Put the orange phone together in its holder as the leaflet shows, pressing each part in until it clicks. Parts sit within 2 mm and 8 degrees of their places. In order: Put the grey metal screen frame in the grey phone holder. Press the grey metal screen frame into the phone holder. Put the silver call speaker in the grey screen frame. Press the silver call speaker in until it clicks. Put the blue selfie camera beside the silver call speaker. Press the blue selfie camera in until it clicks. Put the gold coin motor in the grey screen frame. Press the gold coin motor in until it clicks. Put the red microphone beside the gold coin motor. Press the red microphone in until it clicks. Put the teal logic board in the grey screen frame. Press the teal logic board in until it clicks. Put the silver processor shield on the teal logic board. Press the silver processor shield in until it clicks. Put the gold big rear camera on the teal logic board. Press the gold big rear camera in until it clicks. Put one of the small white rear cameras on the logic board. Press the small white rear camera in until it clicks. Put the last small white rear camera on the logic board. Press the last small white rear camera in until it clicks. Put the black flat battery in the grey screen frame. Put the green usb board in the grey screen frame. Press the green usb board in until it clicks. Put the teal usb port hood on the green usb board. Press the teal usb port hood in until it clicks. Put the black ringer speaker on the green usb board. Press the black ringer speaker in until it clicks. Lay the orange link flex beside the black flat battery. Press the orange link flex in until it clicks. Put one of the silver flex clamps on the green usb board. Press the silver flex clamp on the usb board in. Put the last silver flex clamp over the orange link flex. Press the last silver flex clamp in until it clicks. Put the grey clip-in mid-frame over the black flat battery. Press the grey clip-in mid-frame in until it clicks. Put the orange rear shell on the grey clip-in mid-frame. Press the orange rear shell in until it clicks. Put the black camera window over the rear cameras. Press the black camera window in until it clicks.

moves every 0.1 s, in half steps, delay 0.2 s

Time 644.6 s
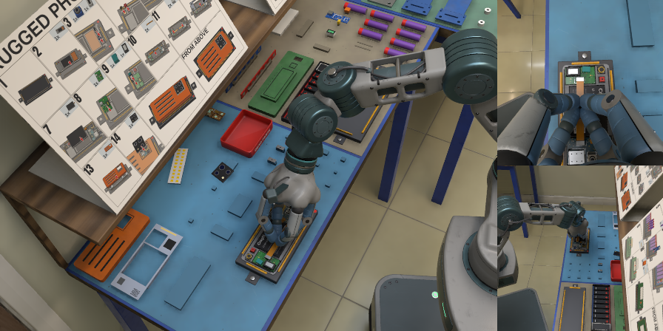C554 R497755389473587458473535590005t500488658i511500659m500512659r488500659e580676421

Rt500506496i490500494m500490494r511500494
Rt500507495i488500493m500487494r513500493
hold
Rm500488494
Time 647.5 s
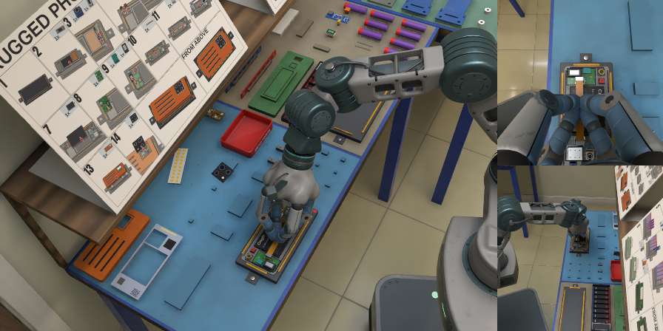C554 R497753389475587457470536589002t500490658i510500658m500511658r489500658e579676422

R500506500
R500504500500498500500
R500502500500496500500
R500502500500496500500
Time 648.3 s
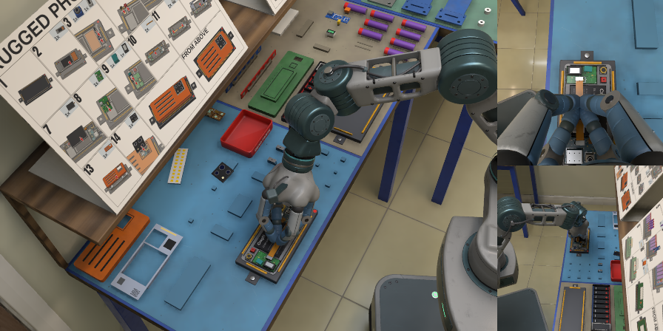C554 R497756389475587457469535588002t500490658i510500658m500511658r489500658e578677422

Rt500503498i494500496m500493496r507500496
Rt500497499i502500498m500501498r498500498
Rt500493500i508500499m500507499r493500499
Rt500493500m500507500r493500500
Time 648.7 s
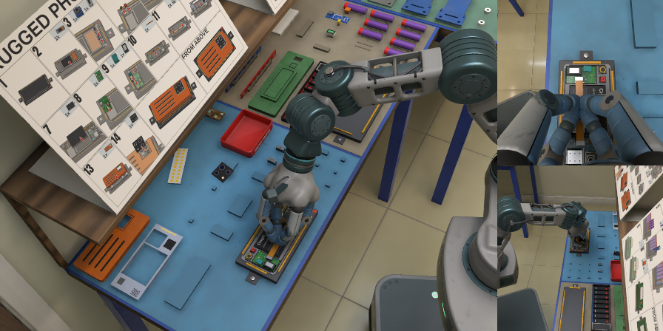C554 R497756389475587457470535589002t500489658i510500658m500511658r489500658e579677422

Rr493500500
Rm500505501r494500501
Rm500505501r494500501
Rm500506501
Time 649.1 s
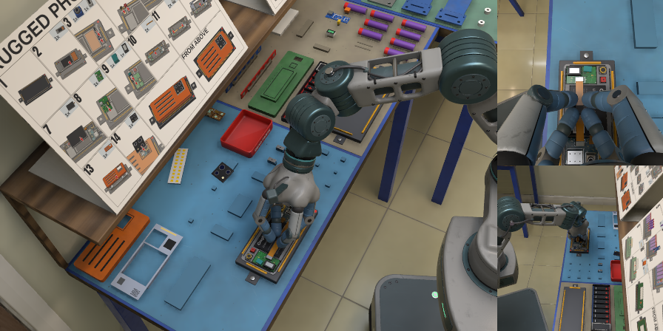C554 R497756389475587457470535588015t500482657i518500657m500515657r484500656e579677422

Rr495500502
Rm500505502r495500502
hold
R500500500m500505503r495500503
R500494500r495500503
R501488502t500493500i507500500m500512502r488500502
R500482500t500489500i512500500m500517501r483500501
R500480500m500509499r491500499
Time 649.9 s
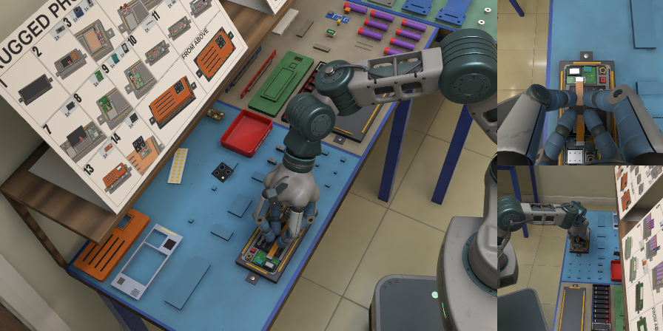C554 R497755389475587457470535589019t500481657i518500657m500520658r480500658e579677422

R500484500m500502499r498500499
R500488500
Rm500498499r502500499
R499498498
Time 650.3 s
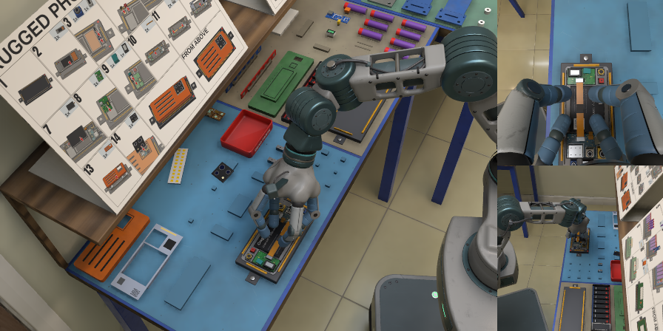C554 R497751389475587457470535589042t500471657i529500657m500532658r468500658e579676422

hold
hold
R510502483
R519504468
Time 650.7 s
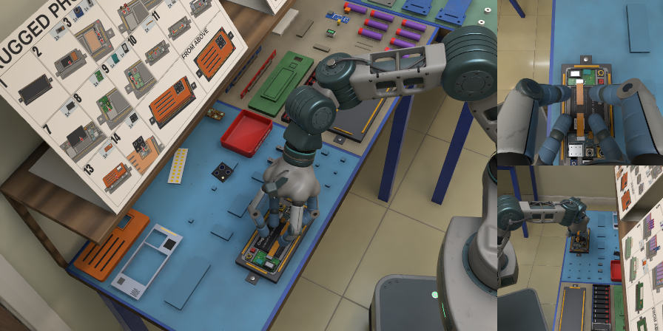C554 R497751389475587457470535589040t500470657i530500657m500530657r470500657e579676422

R515508474
R503512492
R500512500
R500510500
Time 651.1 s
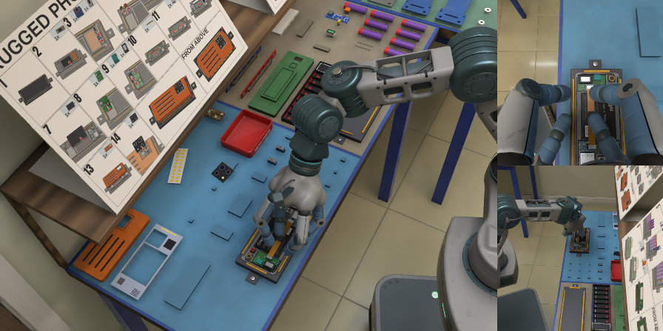C554 R500752384475587457470535589040t500470657i530500657m500530657r470500657e582674420

R500508500
R501510502
R501512502m500501501
R502512499
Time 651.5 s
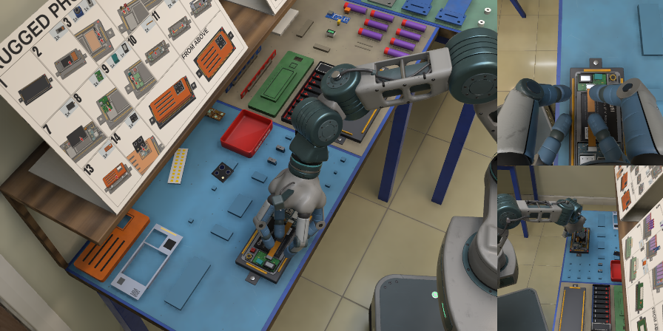C554 R499754385475587457470535589039t500470657i530500657m500529656r470500657e581675420

Rm500504502
R503508497t500499500m500506503
R503494497m500507503
R501478497m500508504
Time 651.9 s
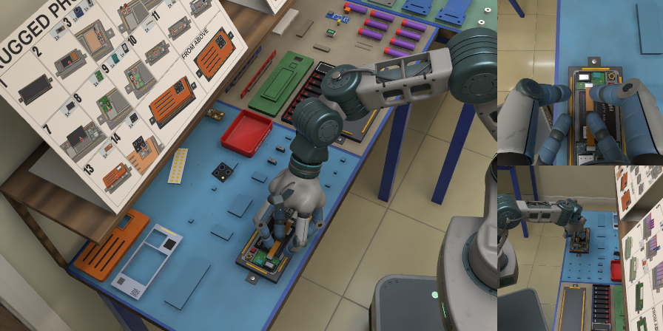C554 R499754385474587457470535589036t500470657i530500657m500526655r470500657e581675420

R485468506m500507503
R473468514m500501500
R479484511m500498499
hold
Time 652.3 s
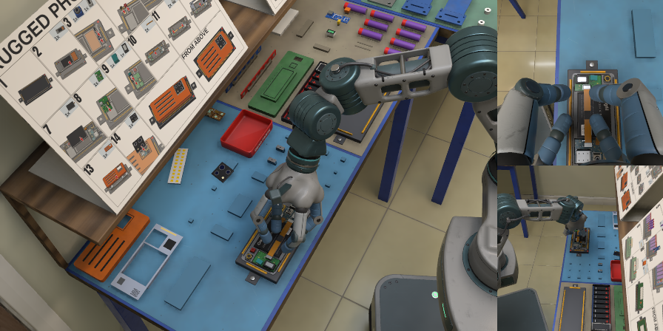C554 R498749386475587457470535589045t500469657i530500657m500533659r470500657e581674420

R500498500m500498499
hold
R501498502t500506500i495500500m500493499r505500500
R504494509t500512500i488500500m500487500r511500500
R510492518t500512500m500488500r511500500
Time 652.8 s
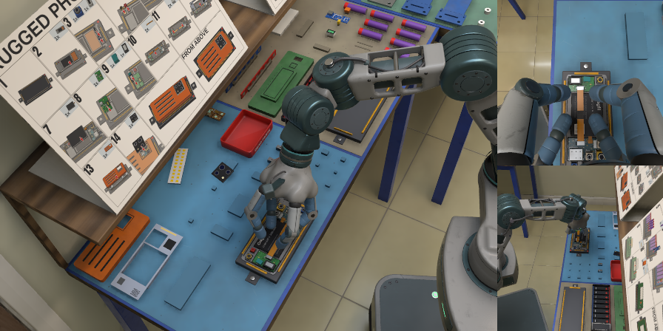C554 R496748387475587457470535589042t500469657i530500657m500531658r470500657e578675421

R516494528500498500500t500503499i496500499m500496499r504500499e513506510
R520496537t500509495i486500493m500486493r514500493
R522502541t500503499i496500499m500495498r504500499
R521508539t500509497i488500495m500487495r512500495
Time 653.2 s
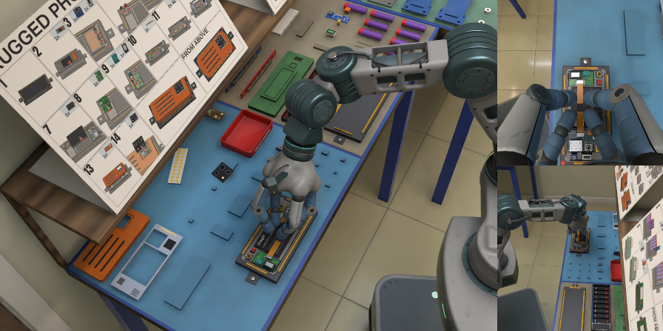C554 R498747390475587457469535588019t500481657i520500657m500519657r480500657e580675423

R517510530t500512494i483500490m500482490r517500490
R513508521500498500500t500514492i480500487m500480487r520500487
R506506508t500496502i503500502m500503502r497500502
Rt500501500i496500498m500495498r504500499
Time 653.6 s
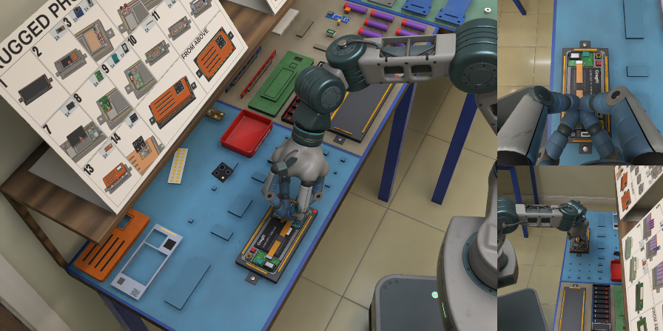C554 R502748399475586457469535588002t500489654i511500653m500510653r489500653e584675425

Rt500505498i489500495m500489494r510500495
Rt500505497i490500495m500490494r510500495
R499500498t500494504i506500504m500507504r494500504
R492504486
R484510472t500495503i506500503m500506503
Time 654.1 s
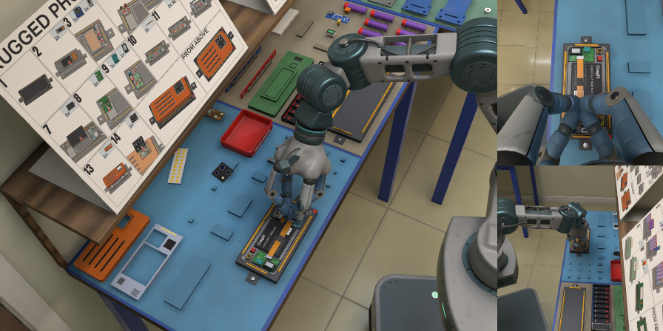C554 R503748400475587456468535588002t500489654i510500654m500510654r489500654e584675426

R481514465500502500500
R481514465
R482516468
R484518472
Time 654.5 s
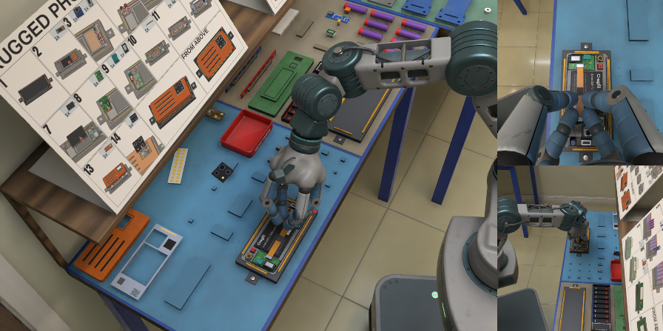C554 R500750395475587456469536588015t500483658i517500657m500517657r484500657e582675424

R491516484
R498512494
R500508500
R500506500
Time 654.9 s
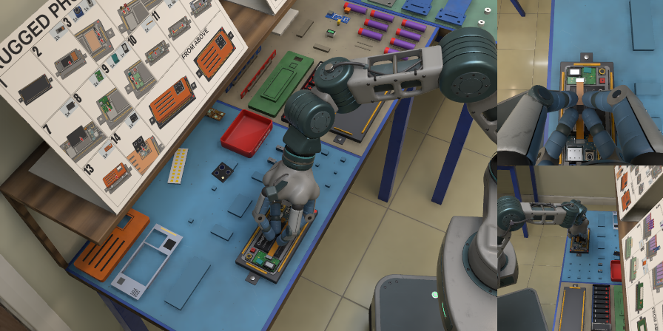C554 R497754389475587457469536588015t500483658i517500657m500517658r483500657e578676422

R500504500
hold
hold
Rt500506500i495500500m500495500r505500500
